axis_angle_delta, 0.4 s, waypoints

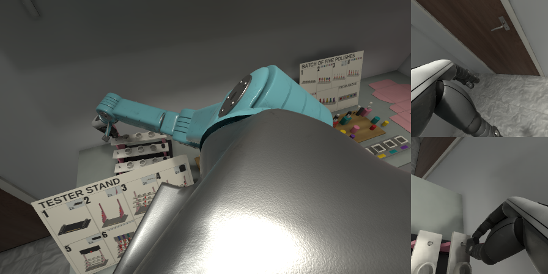R 568 -433 167, -1 -21 -98, 100 -1 -1, 4, tips 17 33 124, 16 58 125, 7 45 63. L 443 235 552, 0 0 -100, -100 0 0, 96, tips 15 12 123, 21 -106 124, 4 -106 125. Base. Head -71 50. Camera 47 -73 749, 21 -61 -76, -95 -32 0

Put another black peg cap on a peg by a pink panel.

right position: 0.1 -0.3 -0.7; rotation: 0.30 -0.95 -0.01 0.6; gripper: 0.0; thumb: 0.1 1.0 -0.3; index: 0.1 -0.9 -0.3; middle: 0.0 0.0 0.0
left position: 0.0 0.0 0.0
base: 0.0 0.0 0.0
